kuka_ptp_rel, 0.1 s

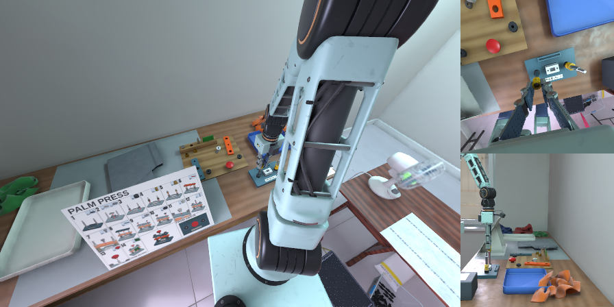R joints 18 20 -1 130 0 30 -31, 371 -118 144, 0 0 -100, 19 -98 0, 19. Torso joints 406. Base. Camera -6 119 736, 62 -13 -78, -21 -98 0

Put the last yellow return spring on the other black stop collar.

PTP_REL {A1 0.01, A2 0.08, A3 0.00, A4 0.07, A5 0.00, A6 -0.16, A7 -0.01}
GRIP(0.0)
